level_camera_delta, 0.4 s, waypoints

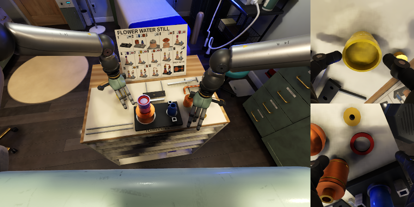R 210 586 332, 0 100 0, -31 0 -95, 101, tips 0 -61 145, 23 103 129, 0 58 147, -23 102 129. L -195 599 448, 0 100 0, -56 0 83, 59, tips 0 40 138, 23 -102 130, 0 -37 138, -23 -102 129. Base. Head -1 57. Camera 1515, 0 84 54, 100 0 0

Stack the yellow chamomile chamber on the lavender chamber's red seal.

R500500499500500500476t500509500i500500500m500483496r500500500 L499506499500500500494t500497498i500500500m500503497r500500499 B500500500 E500499
